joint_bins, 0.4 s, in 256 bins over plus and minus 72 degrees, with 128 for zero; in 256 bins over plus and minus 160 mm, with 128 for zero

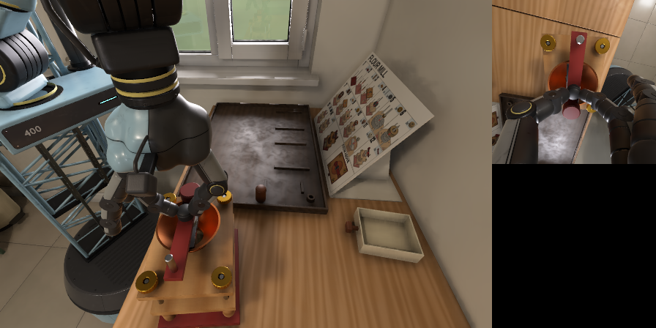R joints -36 36 -51 104 31 57 114, 694 -18 1083, -1 -2 -100, -78 -62 2, 14, tips 0 -19 174, 30 96 176, 0 18 177, -30 95 176. Torso joints 554. Camera 912 -141 1364, -46 60 -66, 81 59 -3

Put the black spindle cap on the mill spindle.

128 128 128 128 128 129 128 31 128 115 132 128 128 128 128 147 135 128 128 128 128
